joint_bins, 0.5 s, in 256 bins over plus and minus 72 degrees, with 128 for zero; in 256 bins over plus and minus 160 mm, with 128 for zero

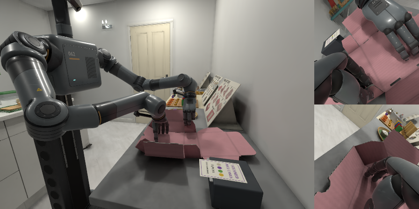R joints 37 32 -56 100 67 -59 -32, 484 37 18, 1 2 -100, 2 100 2, 86, tips 16 -5 124, 28 98 125, 6 98 124, -17 99 121. L joints 41 29 -28 75 73 -81 -60, 623 129 65, 3 3 -100, -4 100 3, 0, tips 16 -39 123, 24 -52 125, 6 -52 124, -13 -42 57. Torso joints 738. Base. Camera 637 -622 362, -23 94 -25, 97 23 -2

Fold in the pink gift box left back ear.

128 128 128 128 128 128 128 230 128 128 128 128 129 128 128 128 128 128 128 128 112 135 125 157 110 141 133 0 128 128 128 128 128 128 128 128 128 128 128 128 128 128 128 128
